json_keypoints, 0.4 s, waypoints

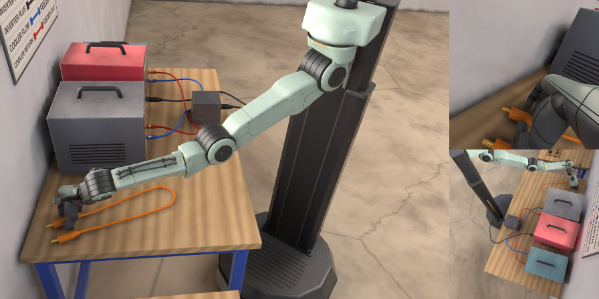R 747 -475 813, 33 -14 -93, -42 -91 -1, 18, tips 22 30 129, 23 82 130, 7 52 90, -13 48 80. Base. Camera 1158 297 1725, -69 -39 -61, -55 83 8
{"arm": {"points": [707.7, -458.6, 925.2, 755.1, -457.6, 813.3, 739.2, -492.1, 812.8], "thumb": [22.4, 30.3, 128.6], "index": [22.7, 82.3, 130.3], "middle": [7.5, 52.4, 90.1], "ring": [-13.4, 48.3, 79.5]}, "base": [0.0, 0.0, 0.000]}

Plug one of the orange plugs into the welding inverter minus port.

{"arm": {"points": [707.4, -458.9, 921.7, 754.9, -457.7, 809.9, 738.9, -492.5, 809.3], "thumb": [22.4, 30.5, 128.6], "index": [22.5, 82.7, 130.2], "middle": [7.9, 52.4, 89.6], "ring": [-13.4, 48.3, 79.6]}}
